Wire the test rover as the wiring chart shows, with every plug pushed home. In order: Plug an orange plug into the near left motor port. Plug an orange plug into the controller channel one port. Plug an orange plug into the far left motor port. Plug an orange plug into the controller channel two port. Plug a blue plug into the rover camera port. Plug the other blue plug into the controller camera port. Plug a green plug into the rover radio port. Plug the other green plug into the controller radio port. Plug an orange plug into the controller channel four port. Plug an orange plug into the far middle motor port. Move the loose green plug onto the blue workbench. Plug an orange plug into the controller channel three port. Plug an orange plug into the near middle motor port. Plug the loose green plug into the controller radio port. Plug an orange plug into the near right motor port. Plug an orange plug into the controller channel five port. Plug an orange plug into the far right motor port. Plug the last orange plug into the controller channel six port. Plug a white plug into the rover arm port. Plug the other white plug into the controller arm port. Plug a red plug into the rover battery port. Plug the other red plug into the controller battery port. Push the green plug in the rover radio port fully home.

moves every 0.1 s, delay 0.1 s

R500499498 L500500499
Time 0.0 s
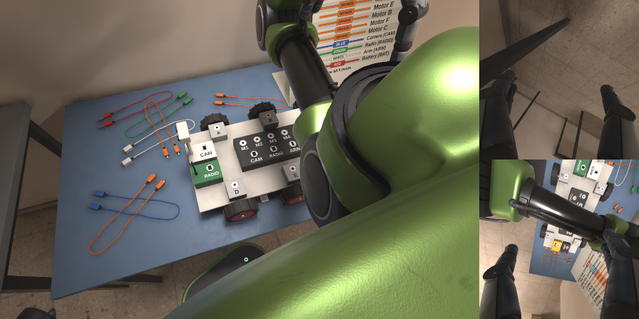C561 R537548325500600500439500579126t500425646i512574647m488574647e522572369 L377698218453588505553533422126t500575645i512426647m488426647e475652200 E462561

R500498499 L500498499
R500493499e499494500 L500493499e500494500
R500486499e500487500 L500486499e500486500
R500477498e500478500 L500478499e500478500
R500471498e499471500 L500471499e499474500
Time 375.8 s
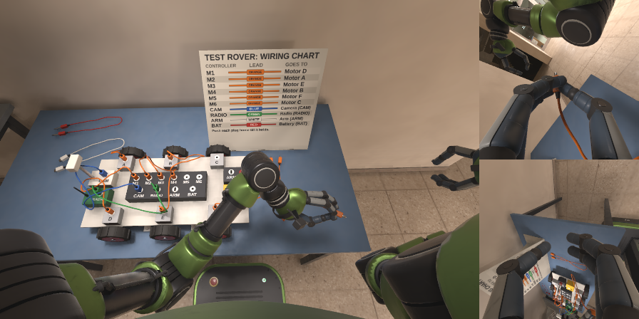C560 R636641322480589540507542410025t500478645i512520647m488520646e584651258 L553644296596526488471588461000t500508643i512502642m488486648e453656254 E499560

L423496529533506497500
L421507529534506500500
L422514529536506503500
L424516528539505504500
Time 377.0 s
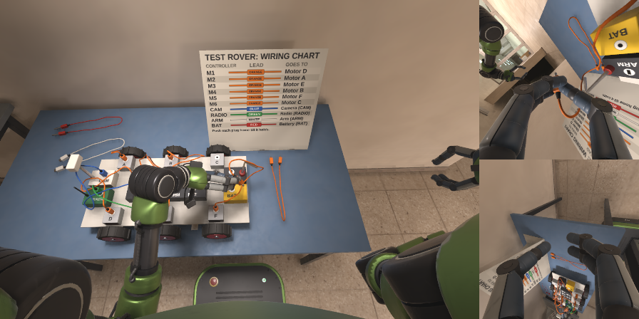C560 R636641322480589540507542410025t500478645i512520647m488520646e584651258 L492653320587548514457557570000t500508644i512503642m488487647e440655225 E499560

L440514522532500529500
L436517524530499531500
L432521525526499534500
L432526525521498534500
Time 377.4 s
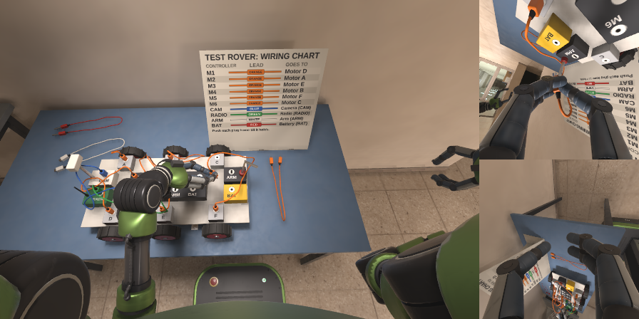C560 R636641322480589540507542410025t500478645i512520647m488520646e584651258 L471658329566566536446509584000t500508644i512503642m488487647e443652215 E499560

L440532522514498530500t500483492
L451536518507497523500
L466535512501497514500m500530482
L479530507498497506500
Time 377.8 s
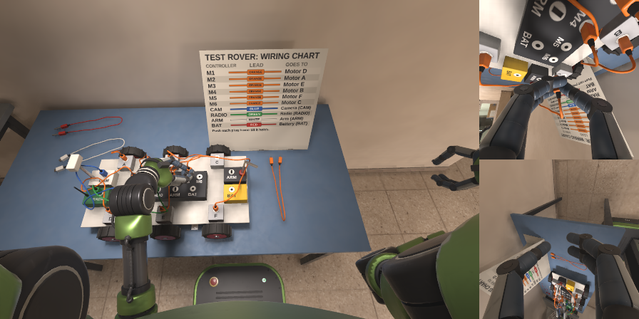C560 R636641322480589540507542410025t500478645i512520647m488520646e584651258 L455667335546576545445485582000t500508644i512503642m488487647e446652213 E499560

L489522504497497502500
L494514502
L497508501
Lt500477486m500524489
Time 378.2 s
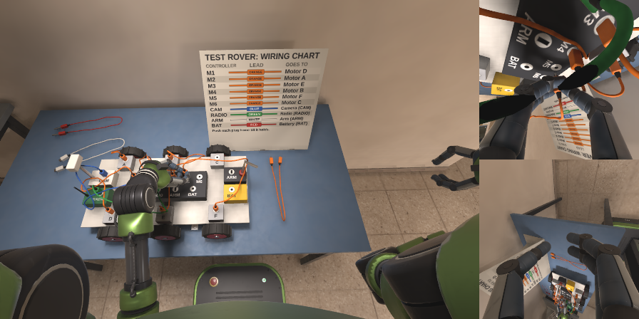C560 R636641322481589540507542410025t500478645i512520647m488520646e584651258 L451675337543579544443485581000t500509644i512503642m488487647e447652215 E499560

L499503499
hold
hold
hold
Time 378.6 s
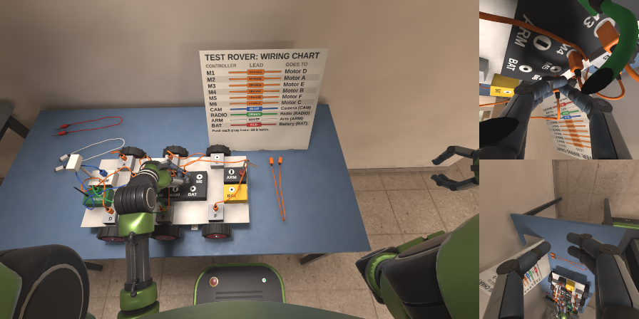C560 R636641322480589540507542410025t500478645i512520647m488520646e584651258 L451675337542579544443485581000t500507643i512503642m488486648e447652215 E499560

hold
hold
hold
hold
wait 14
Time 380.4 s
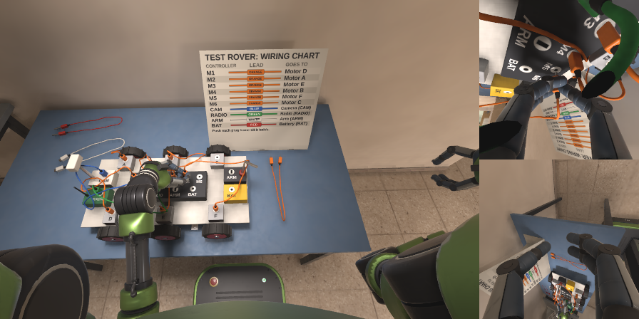C560 R636641322480589540507542410025t500478645i512520647m488520646e584651258 L451675337542579544443485581000t500507643i512503642m488485648e447652215 E499560

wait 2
L498500499501500497500
L497501499502500495500
L497503498
L498505498
L499507499
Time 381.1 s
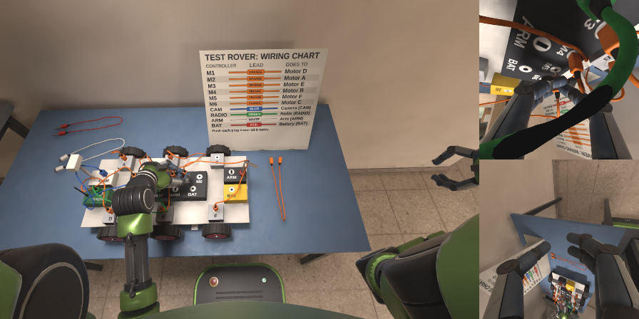C560 R636641322480589540507542410025t500478645i512520647m488520646e584651258 L450676337545577545443486581000t500507643i512503642m488485648e448652214 E499560

L500508499
L500509499
L500510499
L500510499
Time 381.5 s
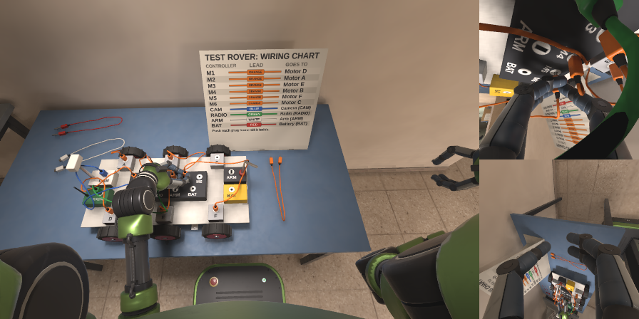C560 R636641322480589540507542410025t500478645i512520647m488520646e584651258 L450677337545577545443486581000t500507642i512503642m488485648e448652214 E499560

L500511498
L499510498
L499509498
hold
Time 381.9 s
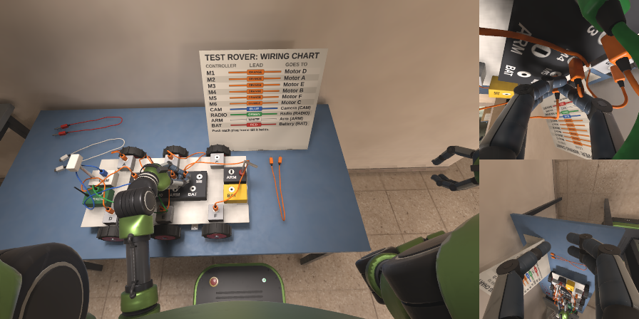C560 R636641322480589541507542410025t500478645i512520647m488520646e584651259 L450679338546576546443485581000t500506642i512503642m488485648e448652214 E499560

hold
hold
hold
hold
L499506498
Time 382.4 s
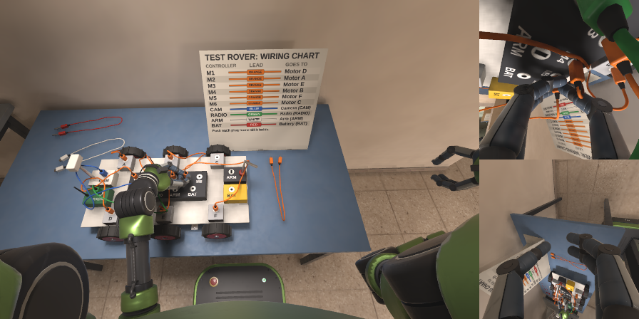C560 R636641322480589541507542410025t500478645i512520647m488520646e584651259 L450679338546576546443486581000t500506642i512503642m488485648e448652214 E499560

hold
hold
L499506498
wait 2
L499500498
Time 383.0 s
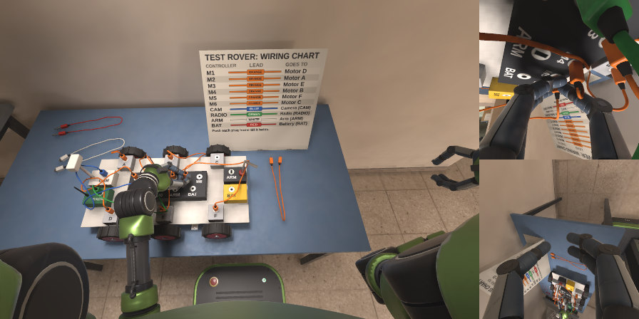C560 R636641322480589541507542410025t500478645i512520647m488520646e584651259 L450679338546576546443486581000t500506642i512503642m488485648e448652214 E499560

L499495498t500480489
L499495498t500487494i500501499m500519492
L499495498t500501500i500489503m500506496
Lt500511502i500480504m500497498
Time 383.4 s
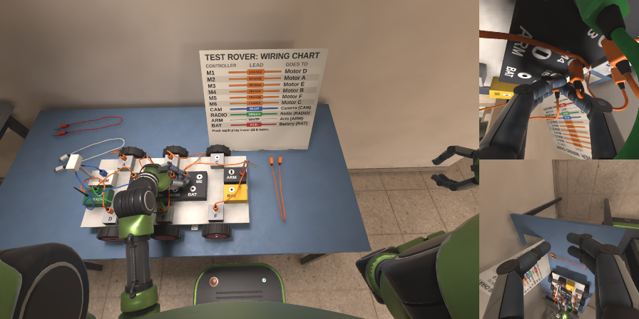C560 R636641322481589540507542410025t500478645i512520647m488520646e584651258 L450678337545577545443486581000t500507643i512500642m488485648e448652213 E499560

Lt500513503i500481504m500497498
Lt500513503i500483504m500497499
Lt500509502i500492502
Lt500506501i500498501m500499500
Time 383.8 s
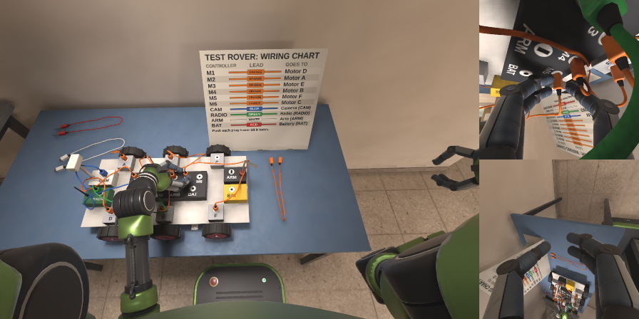C560 R636641322481589541507542410025t500478645i512520647m488520646e584651259 L450678337546577545443486581023t500521646i512481646m488482646e448652214 E499560

R497500501
R487501505500499499500 L497497498
R475503511501497497500 L496492496t500499500
R457506518502495494500 L493483493
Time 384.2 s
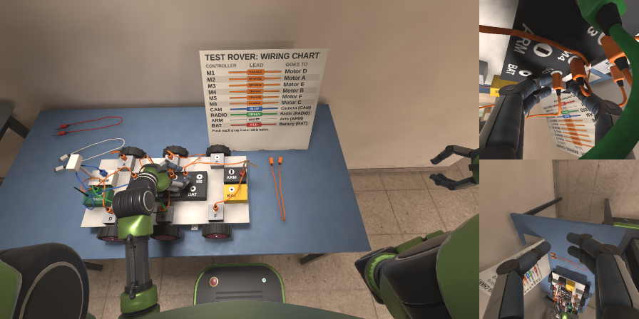C560 R633642323481589540508542410025t500478645i512520647m488520646e582652258 L450677337546577545443486581026t500524646i512482647m488481646e448652213 E499560

R443510525503492492500 L489474492501500500500t500497499
R432512529504488488500 L485463501503499500500
R427515531504484485500 L480455513506498501500t500497499
R426517531505480481500 L468453528508495503500
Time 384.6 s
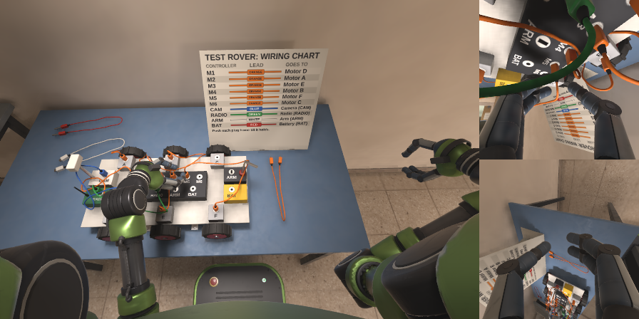C560 R617645331486590541520543412025t500478645i512520647m488520646e573654257 L447669336545576547442485580023t500522646i512482647m488481646e450652214 E499560

R426520532506477479500t500496500i500505500m500505500 L455456537508491503500
R429522530508475476500t500487500i500513500m500513500 L443460540510487504500t500499500
R432523528508473474500t500488500 L436464539513485504500
R437526525509472473500 L434467537518483505500
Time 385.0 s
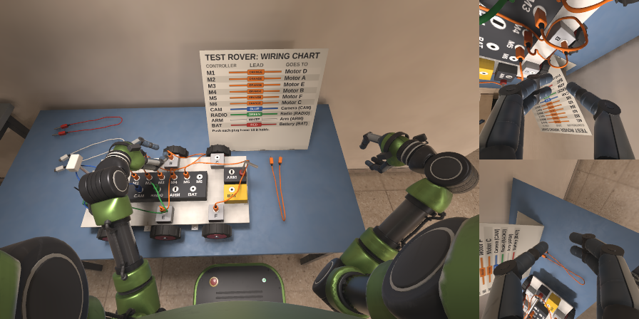C560 R592653343499589545555538426043t500469645i512529647m488529646e556657249 L430653349536571560434474570021t500520645i512482647m488481646e449656230 E499560

R441528523509471473500 L434468536522483506500
R445530522509470473500 L435469535523484507500
R447531523508470473500 L436469536523485508500
R448534523508471473500 L438470536520487508500
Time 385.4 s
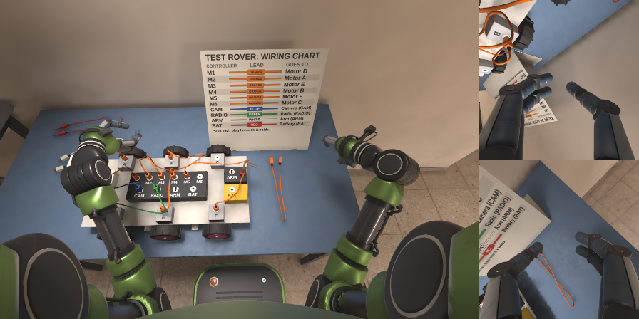C560 R574662351510583554585521452050t500466645i512533647m488533646e552657242 L409643362519557580426455550021t500520645i512482647m488481646e446657239 E499560

R448535524508471473500 L441471535516488507500
R448538522509471473500 L450474530512491506500
R449539521509471473500 L461479524508493504500
R449544520508471473500 L476487514
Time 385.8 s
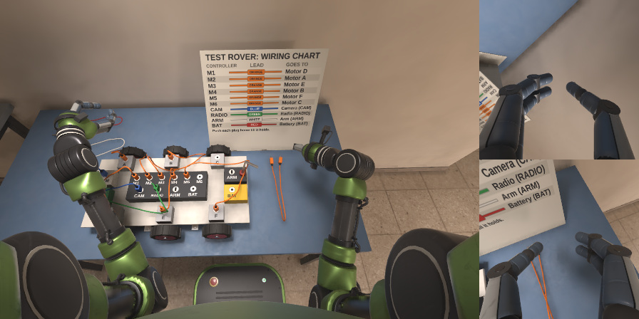C560 R559672358515576564598499478050t500466645i512533647m488533646e552657238 L393635372508545589425444535021t500520645i512482647m488481646e442657247 E499560

R451548520508472474500
R459548517506478479500 L497497501
R469544513504484486500
R481533507502491492500
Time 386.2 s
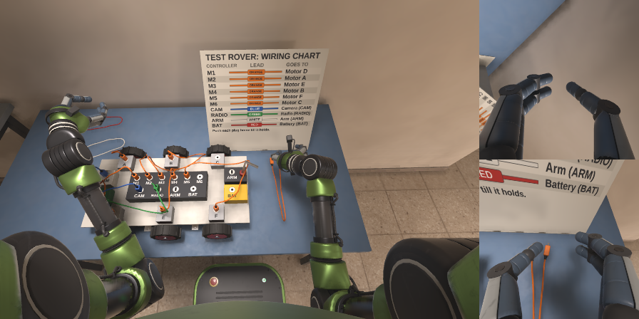C560 R543688365515565574595471507050t500466645i512533647m488533646e554657239 L388633375505543590425442532021t500520645i512482647m488481646e439656252 E499560

R490522503 L500499499501500500500
R497512500
R499506499
hold
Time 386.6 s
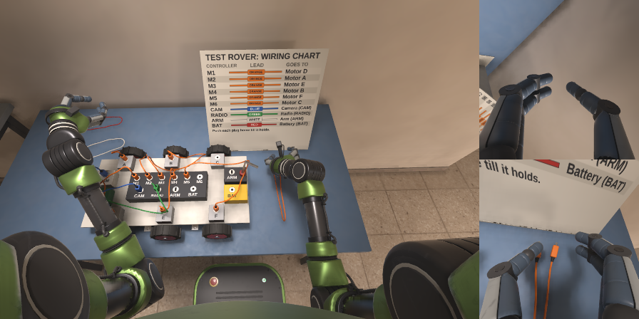C560 R541694366514564575594467510050t500466645i512533647m488533646e555657240 L388633375505542590425442531021t500520645i512482647m488481646e439656252 E499560

hold
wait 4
R501499499 L501499499
R502499500 L502499499
hold
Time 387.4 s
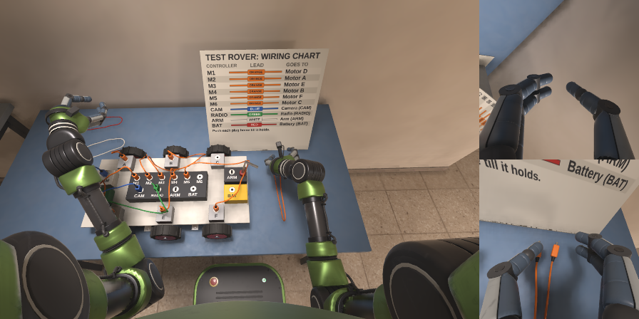C560 R541694366514564575594468510050t500466645i512533647m488533646e555657240 L388633375505542590425442531021t500520645i512482647m488481646e439656252 E499560

hold
R501500499
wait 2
R502506499t500508500i500491500m500492500
R503513498t500512500i500488500m500488500
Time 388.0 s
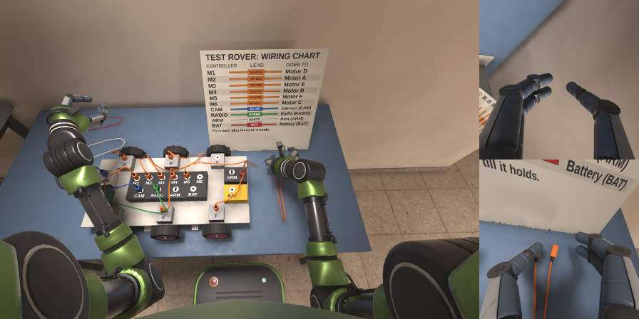C560 R541694366514564575594468510050t500466645i512533647m488533646e555657240 L389633375505542590425442531021t500520645i512482647m488481646e439656252 E499560

R504521498501501501500t500512500i500488500m500488500
R504524498t500503499i500497499m500497499
R503525498t500512496i500490497m500491498
R503523498t500503499i500497499m500498499
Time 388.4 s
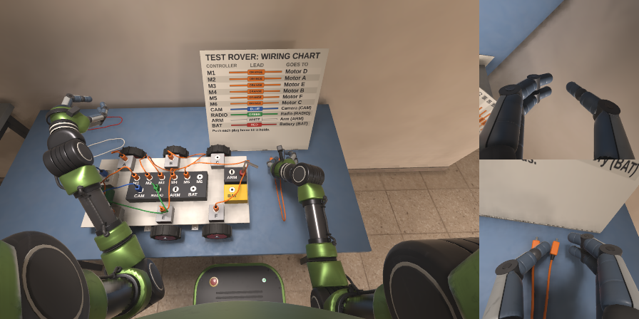C560 R542702366514564576594468509026t500478644i512521646m488522646e554657239 L389633375505542590425442531021t500520645i512482647m488481646e439656252 E499560

R502519499t500511497i500490498m500491498
R501514499t500497502i500502501m500501501
R500509500t500504499i500496499m500496499
Rt500494503i500505502m500503502
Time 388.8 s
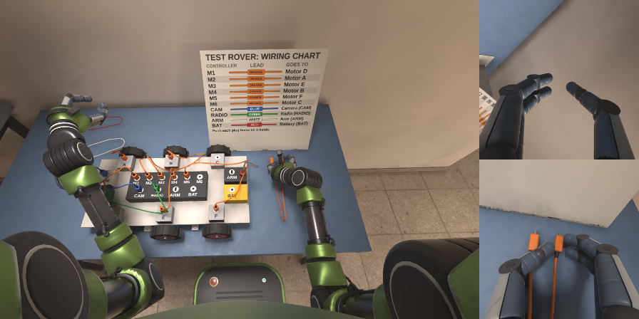C560 R543707366514564576594468509016t500484644i512516645m488517645e554657240 L389633375505542590425442531021t500520645i512482647m488481646e439656252 E499560

R500502500
Rt500500502i500499501m500499501
R500501499t500502501i500496500m500496500
R499502499t500503501i500495500
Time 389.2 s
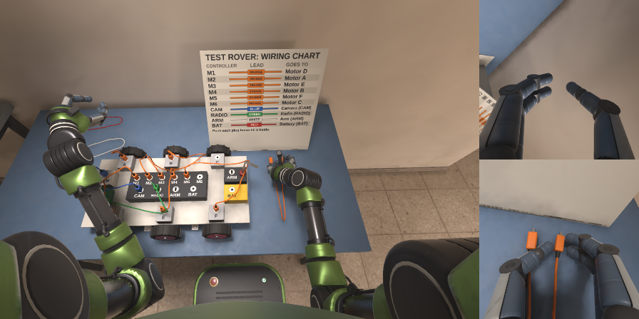C560 R542708366514564576594469509016t500484645i512516646m488517646e554657240 L389633375505542590425442531021t500520645i512482647m488481646e439656252 E499560

Rt500504500i500495500m500496500
R499501499t500504500i500495500m500496500 L501499499
Rt500504500i500495500m500496500
Rt500499500i500495500m500501500
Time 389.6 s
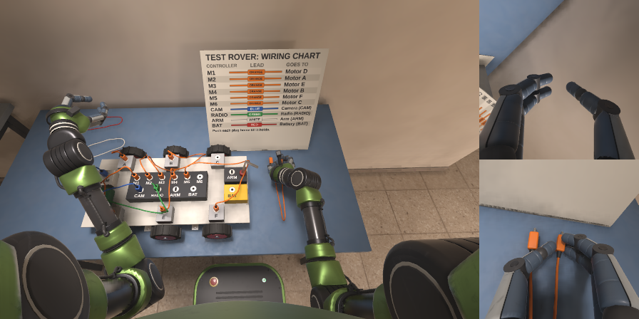C560 R542708366514564576594469509008t500488645i512511647m488514647e555657240 L389633375505542590425442531021t500520645i512482647m488481646e439656252 E499560

Ri500495500
R500499500t500498500i500495500
R500496500t500505498i500497498m500495498
R500491499t500515494i500491495m500487496
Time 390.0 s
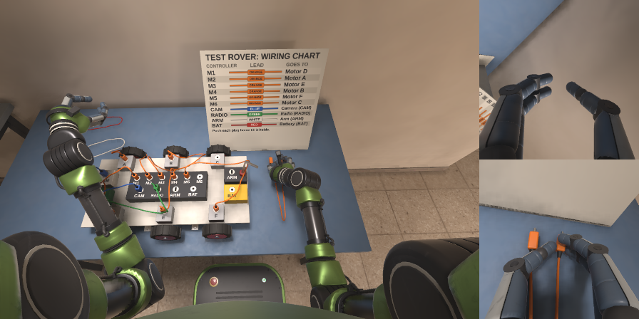C560 R542708366514564576594468509007t500487645i512506647m488515647e554657240 L389633375505542590425442531021t500520645i512482647m488481646e439656252 E499560

R500485499t500523488i500485491m500481492
R500480499t500514493i500492495m500485494
R500477499t500508497i500498499m500485495
R500478499t500505498m500486495
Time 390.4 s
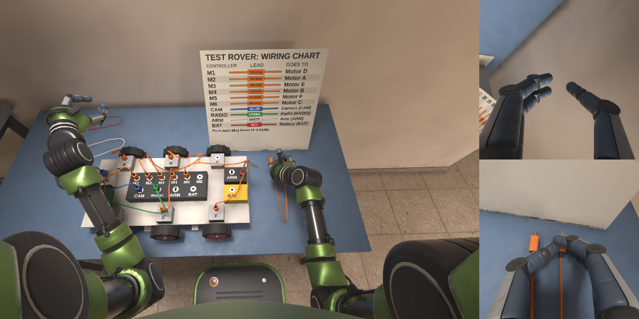C560 R542703366514564576594468509000t500493643i512500643m488515647e554657239 L389633375505542590425442531021t500520645i512482647m488481646e439656252 E499560

R500484499i500499500
Rt500507497
hold
hold
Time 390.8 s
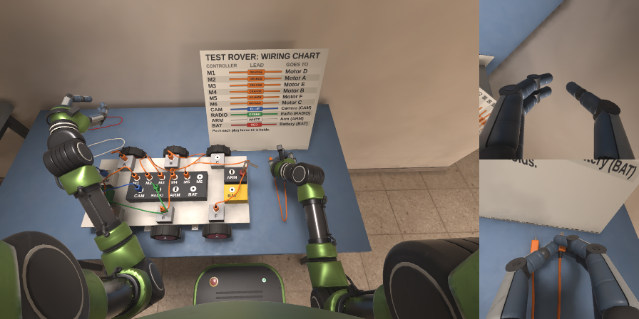C560 R542699366514564576594468509000t500492644i512501643m488515647e555657239 L389633375505542590425442531021t500520645i512482647m488481646e439656252 E499560

hold
R498488501503499500500
R493476502505497499500
R484462507508491494500
R476455510510484487500
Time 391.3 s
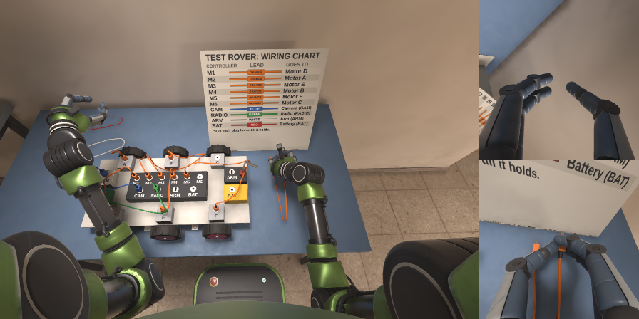C560 R540693367512560579594467511000t500492644i512501643m488515647e555657239 L389633375505542590425442531021t500520645i512482647m488481646e439656252 E499560

R470453515511478480500
R467455516511474475500
R467458516510473472500t500508497i500497499m500485494
R468461514509472470500t500511496i500495498m500483493
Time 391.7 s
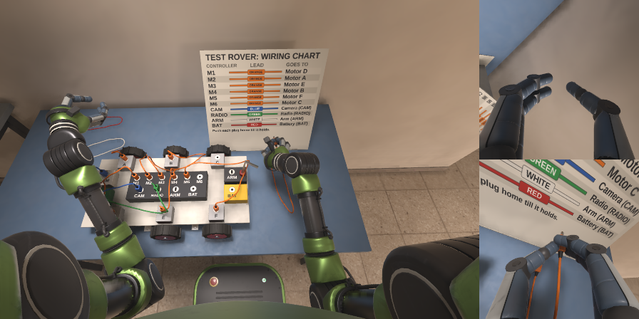C560 R531680372505550587580446526000t500492644i512501643m488515647e555657243 L389633375505542590425442531021t500520645i512482647m488481646e439656252 E499560

R469463513507473469500t500513494i500494497m500481492
R469466511506473469500t500516492i500492496m500479490
R470468510505474469500t500518490i500491495m500477489
R471471508504475468500t500520489i500489494m500475488
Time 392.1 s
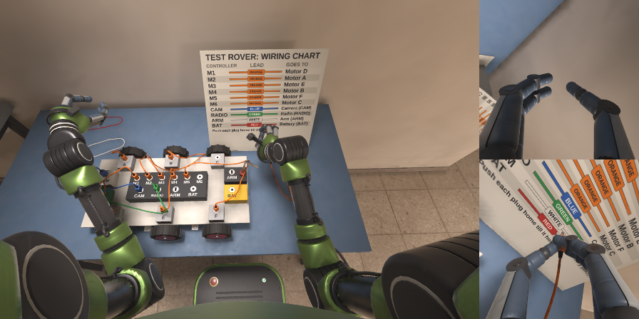C560 R520668376494542590547421540000t500492644i512499643m488515647e553657252 L389633375505542590425442531021t500520645i512482647m488481646e439656252 E499560

R473474507503475467500t500519489i500490494
R474477505501476467500t500519489i500490494m500474487
R474480503500476466500
R475481501499477466500
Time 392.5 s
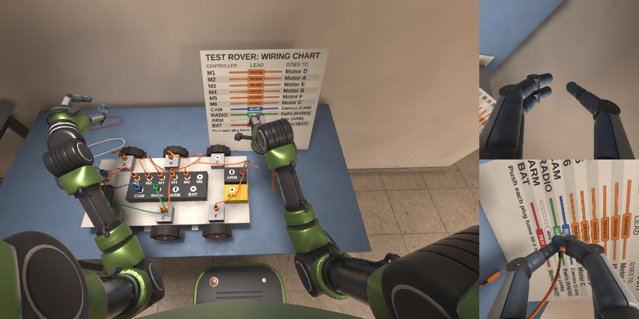C560 R510659379483545588497411545000t500493643i512498642m488515647e547655264 L389633374505542590425442531021t500520645i512482647m488481646e439656251 E499560

R475484499499477466500
R476487496498477466500
R476490493498477466500
R476493490498476466500
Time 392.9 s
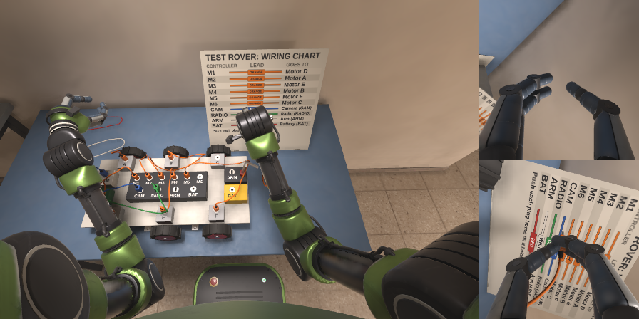C560 R502655378480553582453421539000t500493643i512498642m488515647e541652272 L389633374505542590425442531021t500520645i512482647m488481646e439656251 E499560

R476496486498476466500
R477499483499476467500t500514494i500494497m500477489
R477503479500475467500
R478507476501475468500t500509497i500498499m500481492
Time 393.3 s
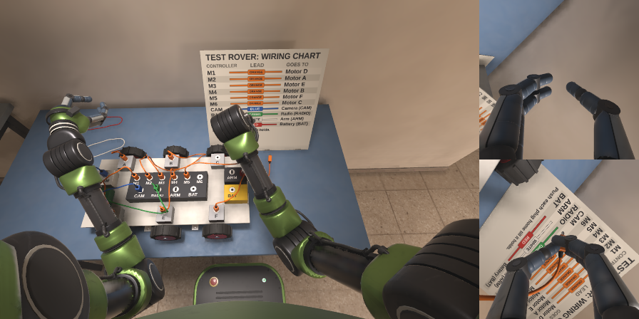C560 R494655373480562576419446523000t500492644i512498642m488514647e535651273 L389633374505542590425442531021t500520645i512482647m488481646e439656251 E499560

R478512474501474468500t500506498i500501500m500485493
R478516473501474468500
R478520472500474467500m500485494
R478524471500475468500
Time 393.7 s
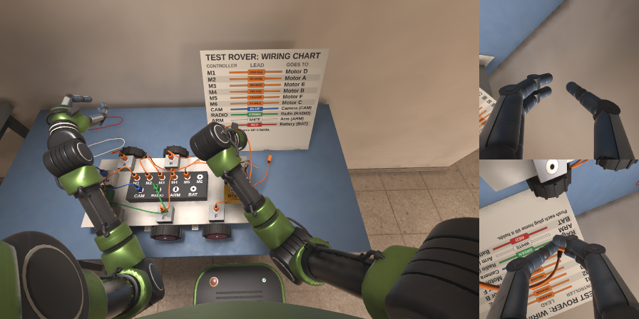C560 R488659366482568571403475499000t500491645i512500643m488514646e534652269 L389633374505542590425442531021t500520645i512482647m488481646e439656251 E499560

R481530473498478471500t500510495i500499500m500489497
R484534476497482475500
R489533483496488482500
R495529489495493488500
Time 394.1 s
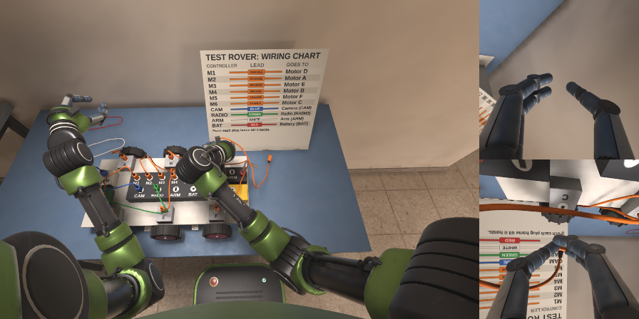C560 R481670357489575565404508475000t500492644i512500643m488515647e534653263 L389633375505542590425442531021t500520645i512482647m488481646e439656252 E499560

R498521494496497493500
R501513497497499496500
R501507498
hold
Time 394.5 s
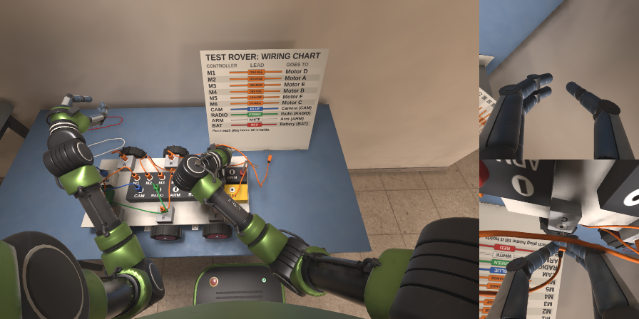C560 R480676356492578562405513472000t500492644i512500643m488515648e533653263 L389633375505542590425442531021t500520645i512482647m488481646e439656252 E499560

hold
hold
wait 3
R502500498501500499500
R502500498502500499500
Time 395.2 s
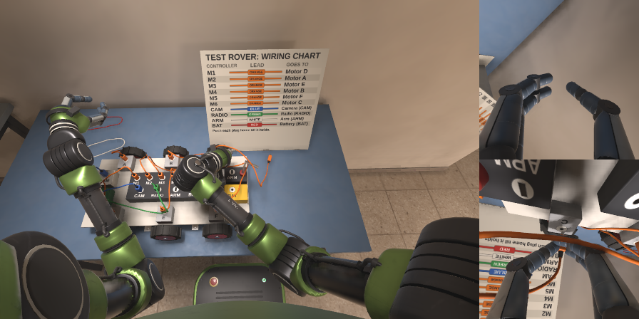C560 R480676356493578562405513472000t500492644i512500643m488515648e533653263 L389633374505542590425442531021t500520645i512482647m488481646e439656252 E499560

R502501498503500498500
R501501498
R501502498
R501504499
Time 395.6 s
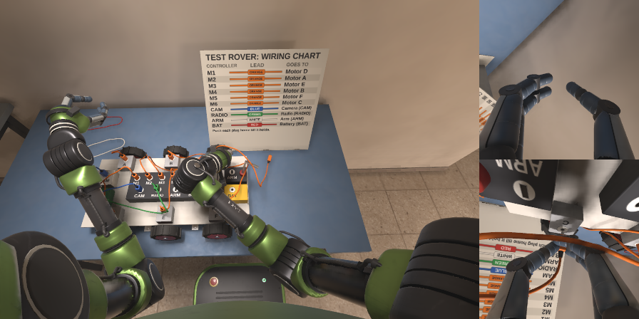C560 R481677355494577563405516472000t500492644i512500643m488515648e534653262 L389633374505542590425442531021t500520645i512482647m488481646e439656252 E499560

R501506500
R501508500
R501508500
R501509499t500510496i500497499m500486495
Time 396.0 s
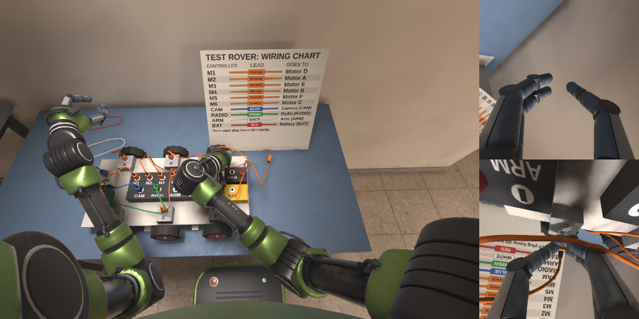C560 R481679356494577564405516472000t500492644i512500643m488515648e534653262 L389633375505542590425442531021t500520645i512482647m488481646e439656252 E499560

R501509499t500513494i500495498m500484494
R502509500t500515492i500493496m500482492
Rt500517490i500492495m500480491
R502504500t500519489i500490494m500478490
